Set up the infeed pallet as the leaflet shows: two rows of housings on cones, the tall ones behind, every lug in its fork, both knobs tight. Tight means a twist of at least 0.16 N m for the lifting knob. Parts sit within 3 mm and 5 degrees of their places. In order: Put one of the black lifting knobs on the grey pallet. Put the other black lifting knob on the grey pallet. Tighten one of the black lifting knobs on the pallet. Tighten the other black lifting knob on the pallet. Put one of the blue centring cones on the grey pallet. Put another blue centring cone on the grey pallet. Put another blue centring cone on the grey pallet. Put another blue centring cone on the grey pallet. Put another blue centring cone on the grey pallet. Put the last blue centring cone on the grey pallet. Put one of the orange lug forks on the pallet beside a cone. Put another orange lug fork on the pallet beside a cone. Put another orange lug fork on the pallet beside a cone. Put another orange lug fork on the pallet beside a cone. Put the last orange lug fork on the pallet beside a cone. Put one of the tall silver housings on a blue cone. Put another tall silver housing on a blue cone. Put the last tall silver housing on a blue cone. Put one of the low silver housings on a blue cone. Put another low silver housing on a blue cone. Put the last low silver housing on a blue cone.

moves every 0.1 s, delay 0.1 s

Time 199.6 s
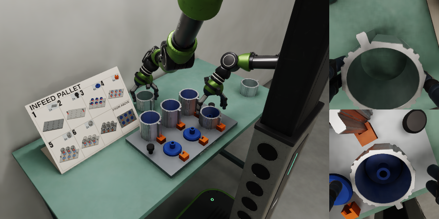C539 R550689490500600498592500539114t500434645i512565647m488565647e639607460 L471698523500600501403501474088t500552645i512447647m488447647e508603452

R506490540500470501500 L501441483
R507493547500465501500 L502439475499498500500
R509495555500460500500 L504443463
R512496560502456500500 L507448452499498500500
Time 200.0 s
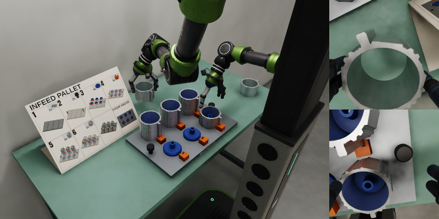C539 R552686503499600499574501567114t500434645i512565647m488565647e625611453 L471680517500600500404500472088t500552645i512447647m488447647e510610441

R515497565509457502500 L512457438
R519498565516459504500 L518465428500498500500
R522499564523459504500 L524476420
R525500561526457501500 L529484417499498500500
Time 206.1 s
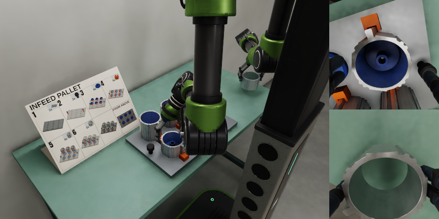C539 R613689559500600500400500509088t500448645i512553647m488553646e596620475 L503686444500600500409500460106t500562645i512439647m488439647e522613366

R454424496512510501500 L464469484500476500500
R440434491519504504500 L461477480500476500500
R430445486525500506500 L460482478500477501500
R423458479526500512500 L460486475500477501500
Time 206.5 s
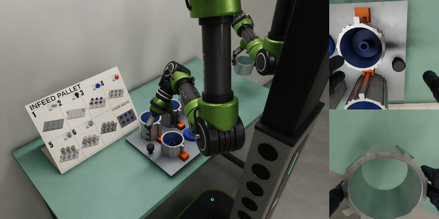C539 R598666558499599514402497518088t500448645i512553647m488553646e598619471 L492676439501600500422501437106t500562645i512439647m488439647e530613367

R420470472525502517500 L461489472500477501500
R420481465520506525500 L462491470499477501500
R421489458515511532500 L462493468499477501500
R425494452506518539500 L463494466499476501500
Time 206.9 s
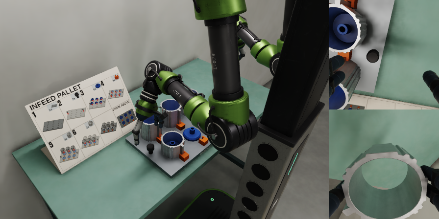C539 R572657550483590540405475518088t500448645i512553647m488553647e608617460 L480673430501600501440501420106t500562645i512439647m488439647e539614373

R428497445497525544500 L464495463500476501500
R433499439484531544500 L466496460499476501500
R438499433473536541500 L467497458499475501500
R445499428463537531500 L469498455499474501500
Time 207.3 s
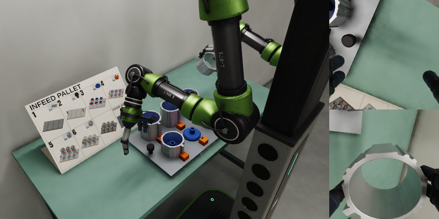C539 R549656534457578546433439542088t500448645i512553647m488553647e621613456 L468671419500600501463501407106t500562645i512439647m488439647e544615382

R451499423456534521500 L471498453499474500500
R457498419455529508500 L474499454499476500500
R463498416457523498500 L478499457499478500500
R471498412462516489500 L484500466499483501500
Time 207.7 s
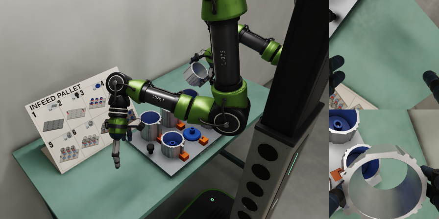C539 R533656510454584528470456584088t500448645i512553647m488553647e625613461 L459670405500600501490501401106t500562645i512439647m488439647e543617392

R479498412469511484500 L490500475499488501500
R487498419477506482500 L495500485499493501500
R494500430485503482500
R499507441491499482500 L500499497500498500500
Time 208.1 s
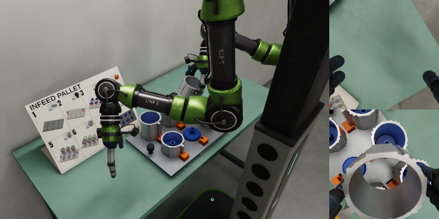C539 R527656484471596505478489597088t500448645i512553647m488553647e621616474 L456671397500600500503500400106t500562645i512439647m488439647e540618397

R501517450495497482500
R501530462498494483500
R501540474501493485500
R501548485501493488500
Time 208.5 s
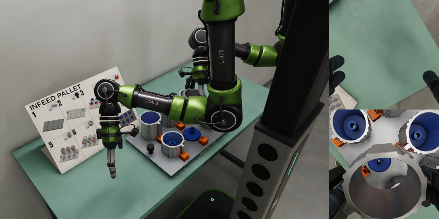C539 R527662469489599499473498596088t500448645i512553647m488553647e614618480 L456670397500600500504500400106t500562645i512439647m488439647e540618397

R501550493501494491500
R501548497500496494500
R501543499500497497500
R501533500
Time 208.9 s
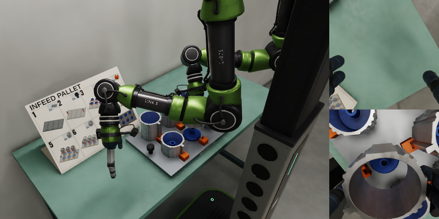C539 R527678466500600500467500594088t500448645i512553647m488553647e608619482 L456670397500600500504500400106t500562645i512439647m488439647e539618397

R502522500
R501512500
hold
hold
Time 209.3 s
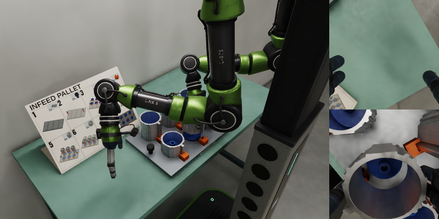C539 R527685466500600500466500594088t500448645i512553647m488553647e607619482 L456670397500600500504500400106t500562645i512439647m488439647e539618397

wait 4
L502500500
hold
hold
hold
R501503499 L501499500
R501508499501500499500
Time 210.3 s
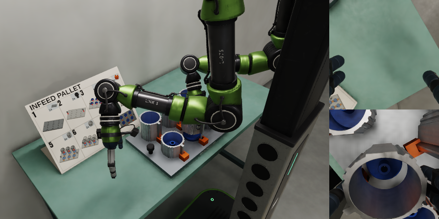C539 R527686466500600500466500594088t500448645i512553647m488553647e607619482 L456671397500600500504500400106t500562645i512439647m488439647e540618397

R501515499
R501520499
R501524499
R501524500
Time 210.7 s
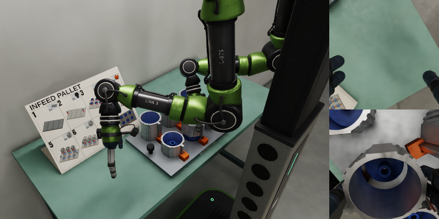C539 R527690466501600501466500594088t500448645i512553647m488553647e606619482 L456670397500600500504500400106t500562645i512439647m488439647e540618397

R501519500
R501514500
hold
hold
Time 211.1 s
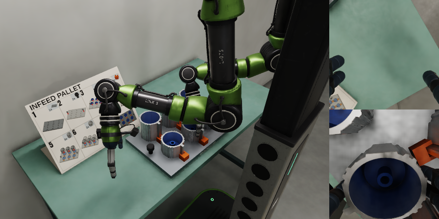C539 R527697466501600501466500594088t500448645i512553647m488553647e604620482 L456670397500600500504500400106t500562645i512439647m488439647e540618397

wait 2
R501500500t500520499i500484500m500482500
R501499500t500507500i500494500m500494500
Rt500499500i500501500m500501500
R501498499t500498500i500502500m500502500
R501496499t500497500i500503500m500503500
R501492500t500496500i500504500m500504500
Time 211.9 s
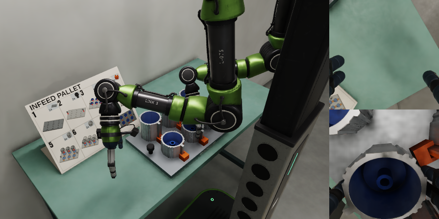C539 R527698466501600501466499594092t500446645i512555647m488555646e604620482 L456670397500600500504500400106t500562645i512439647m488439647e540618397

R502483500t500491500i500507500m500507500
R500471501500502500500t500493500i500505500m500504500
R493454505500510500500i500502500
R484440512500520500500t500499500
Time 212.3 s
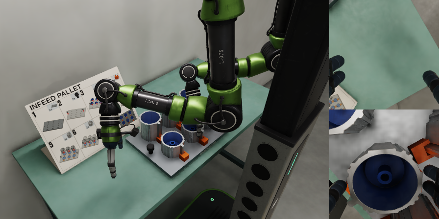C539 R527693466501600501467499594105t500439645i512561647m488561647e605619482 L456670397500600500504500400106t500562645i512439647m488439647e540618397

R470436523500526500500
R458440533500528500500
R450449546500526500500
R448457556500524500500
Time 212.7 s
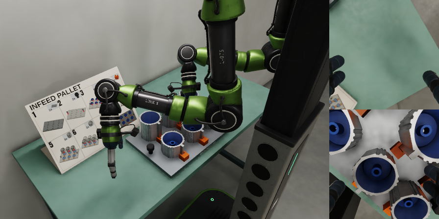C539 R519675472501600501489500599106t500438645i512561647m488561647e603620481 L456670397500600500504500400106t500562645i512439647m488439647e540618397

R452465567500521500500
R459471574501520501500
R469476580501519501500
R479480584501518502500
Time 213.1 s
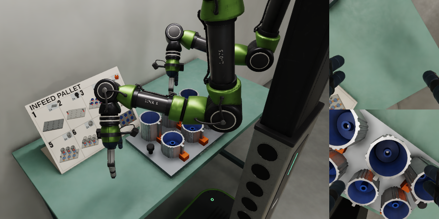C539 R503663491501600499514500599106t500438645i512561647m488561647e587619484 L456671397500600500504500400106t500562645i512439647m488439647e540618397

R491483587501519503500 L502499500
R502486589502519504500
R515488588503520504500
R525490586503520504500
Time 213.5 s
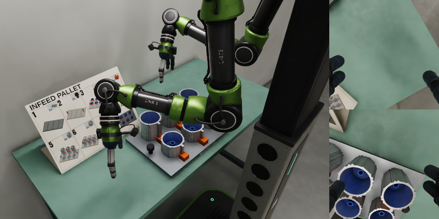C539 R498657518499600500534501594106t500438645i512561647m488561647e579618492 L456670397500600500504500400106t500562645i512439647m488439647e540618397

R537492582503520504500
R547494577503520504500
R557496570504520504500
R566497562504521503500
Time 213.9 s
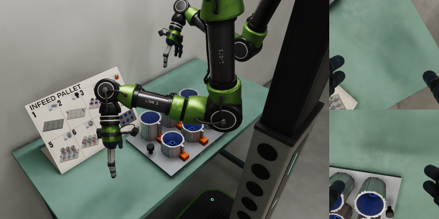C539 R507654545494600503554501584106t500438645i512561647m488561647e580617498 L456670397500600500504500400106t500562645i512439647m488439647e540618397

R573498553505521503500
R579499543505521503500
R585500531505521503500
R588500520505522502500
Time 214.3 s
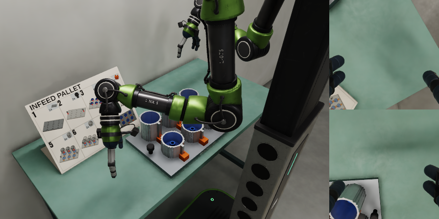C539 R529653564491599508572501570106t500438645i512561647m488561647e587618498 L456670397500600500504500400106t500562645i512439647m488439647e540618397

R590500507506522502500
R590500495506522501500
R588501480506522500500
R585502468505522500500
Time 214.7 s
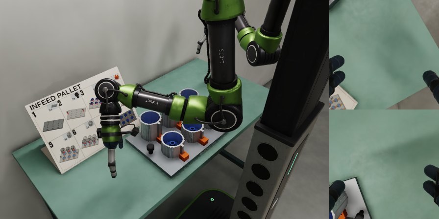C539 R556653569491598515586500551106t500438645i512561647m488561646e595620487 L456670397500600500504500400106t500562645i512439647m488439647e540618397

R578503454504521499500
R570504443502519498500
R559507432500518496500
R549510424498516496500
